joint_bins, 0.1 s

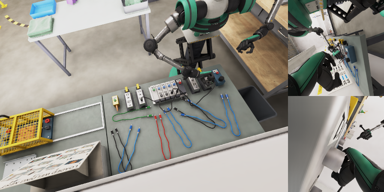R joints 18 62 -42 115 -57 22 22, 462 -106 77, 86 40 -31, -45 89 -8, 0, tips 18 36 106, 20 56 107, 6 46 62, -10 43 55, -22 42 50. L joints 38 108 -66 142 5 26 -17, 333 171 166, 80 -43 -42, 47 88 0, 12, tips 17 -28 106, 17 -66 108, 6 -44 74, -10 -40 66, -21 -39 59. Torso joints 280. Base. Camera 876 -654 992, -46 3 -89, 25 96 -9

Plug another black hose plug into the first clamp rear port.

127 129 129 129 129 128 128 0 127 126 129 128 128 128 128 128 128 128 128 128 128 128 128 128 128 128 128 128 128 128 31 128 128 128 128 128 128 128 128 128 128 128 128 128 128 128 128 128 128 128
